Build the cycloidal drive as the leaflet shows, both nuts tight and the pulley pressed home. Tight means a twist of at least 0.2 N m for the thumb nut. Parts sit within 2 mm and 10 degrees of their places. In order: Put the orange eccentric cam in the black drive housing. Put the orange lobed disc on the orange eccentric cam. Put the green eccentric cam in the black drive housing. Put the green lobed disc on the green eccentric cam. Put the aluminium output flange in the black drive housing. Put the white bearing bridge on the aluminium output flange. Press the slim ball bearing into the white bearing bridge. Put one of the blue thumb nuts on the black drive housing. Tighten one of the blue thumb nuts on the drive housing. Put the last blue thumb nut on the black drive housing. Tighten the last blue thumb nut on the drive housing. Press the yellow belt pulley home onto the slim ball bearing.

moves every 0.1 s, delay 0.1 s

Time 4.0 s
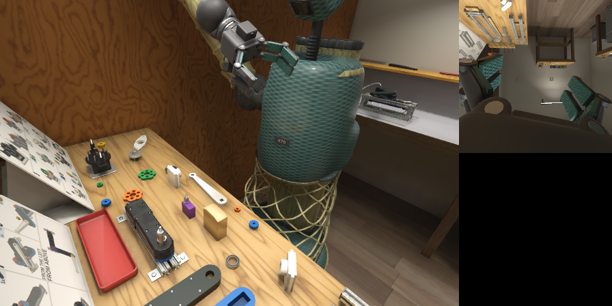C530 R528528386562548438578473556112e453467530

hold
B496500504
B485500513
B472499524
R504498502 B459499535
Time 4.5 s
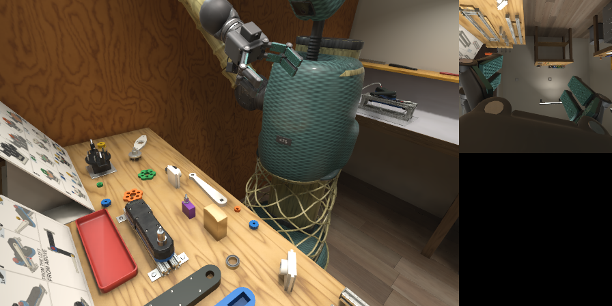C530 R533528388563548440576473558112e454467530

B449498543
B443497550
R501500500 B440497551
B442497548
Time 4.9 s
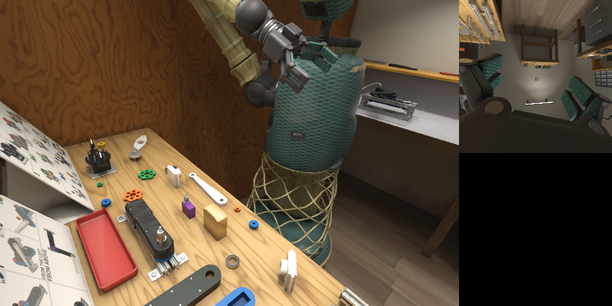C530 R561528401571549449568473568112e461467530

B447498544
B456498536
B468499527
R499501498 B481500514
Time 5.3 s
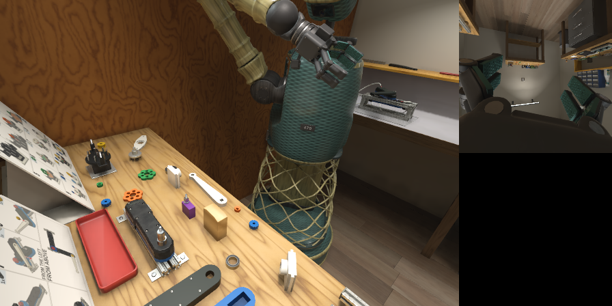C530 R584527417577548458559473576112e470467532

R498500499
R498500499
hold
hold
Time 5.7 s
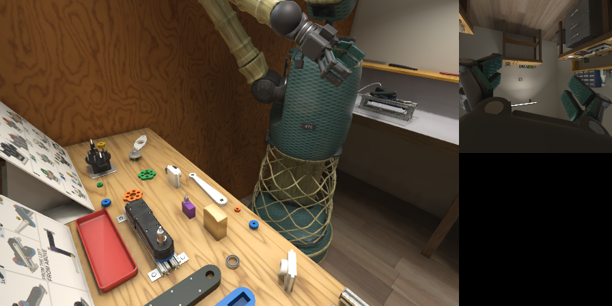C530 R586528419577548459558473577112e471467534

hold
hold
hold
hold
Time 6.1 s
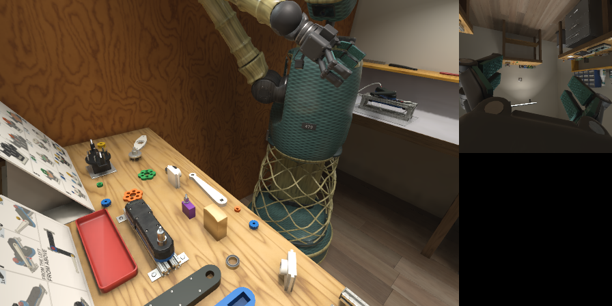C530 R586528419577548459558473577112e471467534

hold
R502502495499499502497
R505506488498498504488
R507512478496497508500
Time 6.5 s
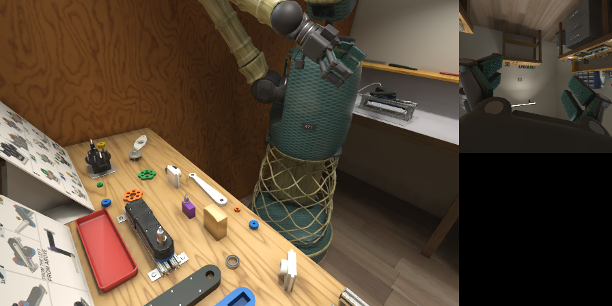C530 R586528417577549459557475578108e472467533

R506517470494497511488
R501520464493496514500
R495522463493495516489
R488523465494495517500
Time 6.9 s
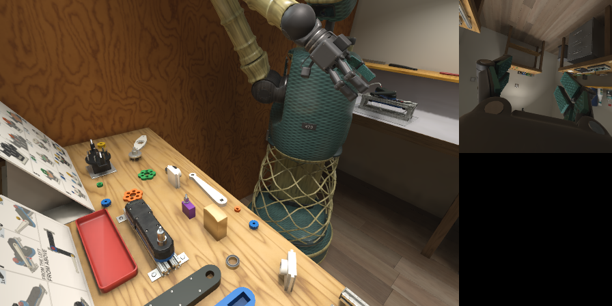C530 R587536404570559459555492583087e481461521

R483522469495495517490e528489479
R477521473495495517500
R473521477495495518491
R471519481496495518500
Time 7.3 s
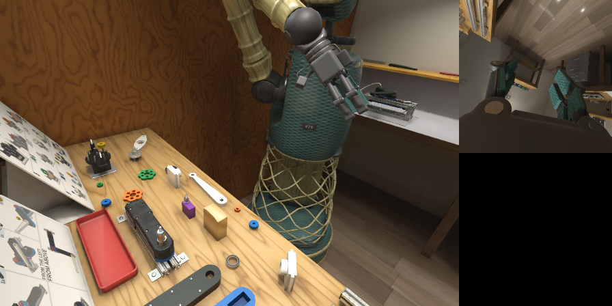C530 R579545391557571459548512587067e493457512

R469518484497494518491
R467518486497494518500
R465519489497494518491
R465518492498494518500e520494495
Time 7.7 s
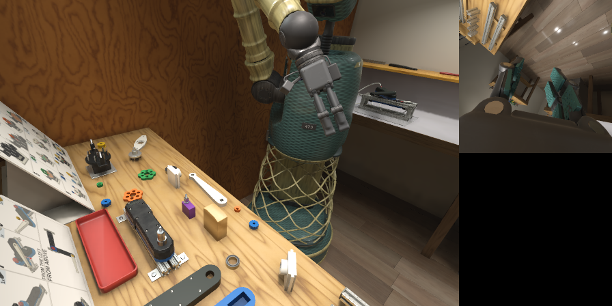C530 R565554384541582460534527590050e502454508

R465518494498493518490e519495494
R464520495499493518500e520495494
R463520497499493518500e519496493
R464520499502492517500
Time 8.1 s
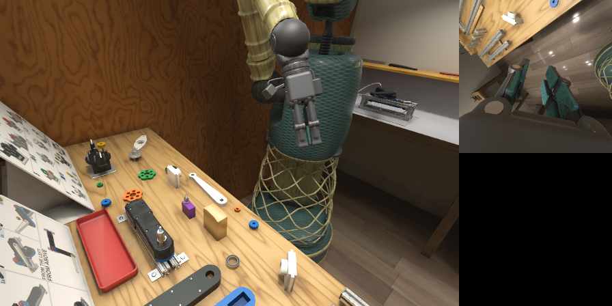C530 R550562381523589461516536592034e509452505

R464521501505491516500
R465523501508491515500
R467524502510491514497
R468527504511490510500e494510477
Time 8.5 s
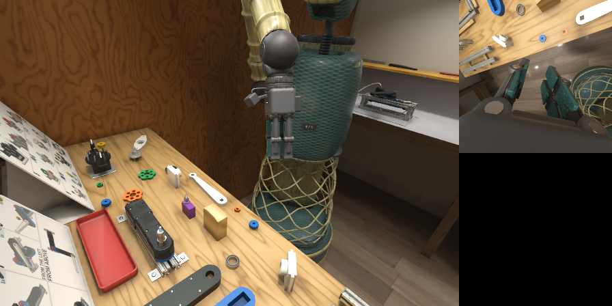C530 R534572381507595471495530595034e514452499

R468532506512488507500e480516475
R469538507513487505500e476520472
R475540506513487504500e479522470
R485538504511489502500e484521472
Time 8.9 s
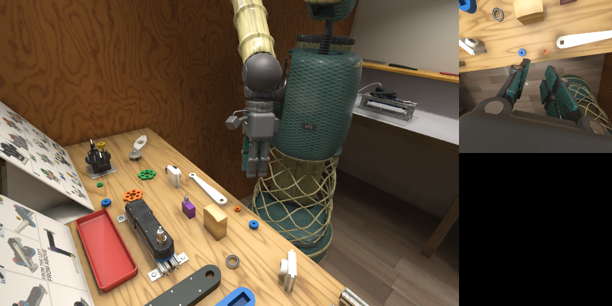C530 R521586383501599489475511596031e507459488

R492534503508491501500e490518475
R496525502505493501500e494513482
R499515501502495501500e497508489
R501507501
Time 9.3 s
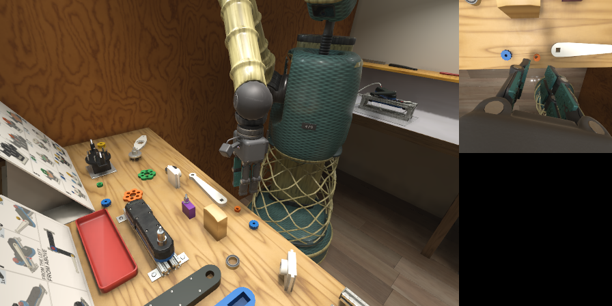C530 R517599384500600500463501593031e502467478

hold
hold
R500500500501500500500
hold
